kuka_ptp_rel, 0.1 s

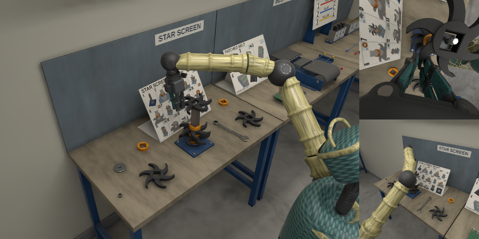R joints 138 28 49 72 134 101 144, 800 -241 252, -14 -7 -99, -91 41 10, 14. Torso joints 331. Base. Camera 212 806 1062, 39 -70 -60, -87 -49 0

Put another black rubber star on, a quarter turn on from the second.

PTP_REL {A1 0.05, A2 0.16, A3 -0.05, A4 0.47, A5 -0.03, A6 -0.27, A7 0.20}
GRIP(0.0)
